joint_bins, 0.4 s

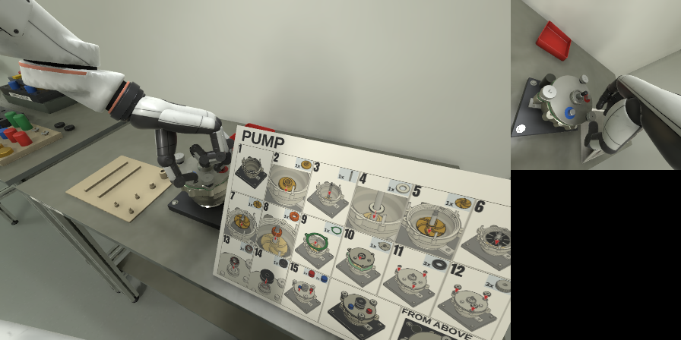R joints -17 5 132 -74 63 81, 483 -34 999, -18 -24 -95, 69 -72 5, 19, tips 24 38 155, 24 95 157, 9 61 105, -14 57 94, -30 55 85. Torso joints 586. Camera 136 -216 1321, 76 17 -63, 18 -98 -5

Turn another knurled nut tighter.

129 134 129 125 123 137 35 128 128 128 128 128 128 128 128 128 128 128 128 128 128 128 128
